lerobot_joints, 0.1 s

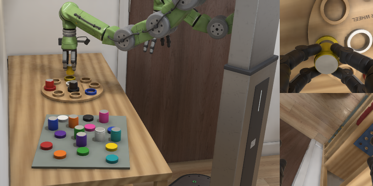R joints -17 -37 90 65 105 164 32, 410 -98 140, 0 0 -100, 0 100 0, 126, tips 18 -74 147, 18 74 147, -18 74 147, -18 -74 147. L joints 8 38 10 59 126 139 67, 629 275 76, -1 0 -100, -62 78 1, 12, tips 20 13 145, 18 -15 145, -18 -12 145, -18 13 145. Torso joints 680. Base. Camera -798 1706 802, 54 -75 -39, -80 -60 5
{"right_j1.pos": -17.0, "right_j2.pos": -36.6, "right_j3.pos": 89.9, "right_j4.pos": 65.0, "right_j5.pos": 105.4, "right_j6.pos": 164.3, "right_j7.pos": 32.4, "right_grip.pos": 100, "right_thumb_x.pos": 18.4, "right_thumb_y.pos": -73.8, "right_thumb_z.pos": 146.7, "right_index_x.pos": 18.4, "right_index_y.pos": 73.6, "right_index_z.pos": 146.7, "right_middle_x.pos": -18.4, "right_middle_y.pos": 73.6, "right_middle_z.pos": 146.7, "right_ring_x.pos": -18.4, "right_ring_y.pos": -73.6, "right_ring_z.pos": 146.7, "left_j1.pos": 7.9, "left_j2.pos": 38.2, "left_j3.pos": 10.3, "left_j4.pos": 59.4, "left_j5.pos": 126.3, "left_j6.pos": 139.2, "left_j7.pos": 67.0, "left_grip.pos": 9, "left_thumb_x.pos": 19.9, "left_thumb_y.pos": 12.9, "left_thumb_z.pos": 145.4, "left_index_x.pos": 18.4, "left_index_y.pos": -14.9, "left_index_z.pos": 145.3, "left_middle_x.pos": -18.4, "left_middle_y.pos": -12.5, "left_middle_z.pos": 145.2, "left_ring_x.pos": -18.4, "left_ring_y.pos": 12.9, "left_ring_z.pos": 145.2, "t1.pos": 680.4, "forward.pos": 0.0, "left.pos": 0.0, "turn_left.pos": 0.0}

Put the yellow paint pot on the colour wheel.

{"right_j1.pos": -16.9, "right_j2.pos": -36.7, "right_j3.pos": 89.9, "right_j4.pos": 65.0, "right_j5.pos": 105.4, "right_j6.pos": 164.3, "right_j7.pos": 32.4, "right_grip.pos": 100, "right_thumb_x.pos": 18.4, "right_thumb_y.pos": -73.8, "right_thumb_z.pos": 146.7, "right_index_x.pos": 18.4, "right_index_y.pos": 73.6, "right_index_z.pos": 146.7, "right_middle_x.pos": -18.4, "right_middle_y.pos": 73.6, "right_middle_z.pos": 146.7, "right_ring_x.pos": -18.4, "right_ring_y.pos": -73.6, "right_ring_z.pos": 146.7, "left_j1.pos": 8.2, "left_j2.pos": 37.9, "left_j3.pos": 9.1, "left_j4.pos": 60.0, "left_j5.pos": 128.5, "left_j6.pos": 136.6, "left_j7.pos": 68.6, "left_grip.pos": 0, "left_thumb_x.pos": 16.9, "left_thumb_y.pos": -3.1, "left_thumb_z.pos": 137.4, "left_index_x.pos": 20.4, "left_index_y.pos": 9.9, "left_index_z.pos": 133.4, "left_middle_x.pos": -16.4, "left_middle_y.pos": 10.4, "left_middle_z.pos": 133.3, "left_ring_x.pos": -16.4, "left_ring_y.pos": -10.1, "left_ring_z.pos": 133.2, "t1.pos": 680.5, "forward.pos": 0.0, "left.pos": 0.1, "turn_left.pos": 0.0}
